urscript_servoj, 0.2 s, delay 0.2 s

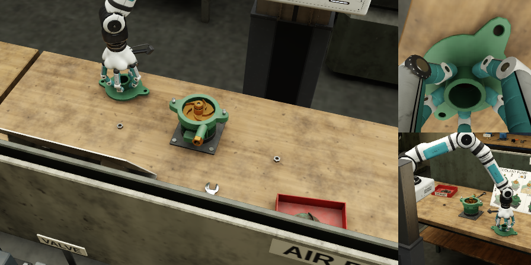R joints 58 61 88 0 31 -33, 361 -486 32, 0 0 -100, 90 -43 0, 41, tips 0 -29 146, 27 -9 146, 17 23 146, -17 23 146, -27 -9 146. Torso joints 830. Base. Camera 1366 54 1090, -62 -17 -76, -27 96 1
servoj([1.0170, 1.0706, 1.5315, 0.0004, 0.5400, -0.5691])
rq_move(189)
set_thumb([0.000, -0.029, 0.146])
set_index([0.027, -0.009, 0.146])
set_middle([0.017, 0.023, 0.146])
set_ring([-0.017, 0.023, 0.146])
set_little([-0.027, -0.009, 0.146])
set_torso([0.830])
set_base([0.000, 0.000, 0.0000])

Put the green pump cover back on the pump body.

servoj([1.0180, 0.9911, 1.5736, 0.0001, 0.5757, -0.5698])
rq_move(213)
set_thumb([0.000, -0.003, 0.132])
set_index([-0.007, 0.003, 0.123])
set_middle([-0.003, -0.006, 0.124])
set_ring([0.005, -0.006, 0.123])
set_little([0.006, 0.002, 0.124])
set_base([0.000, 0.000, -0.0001])
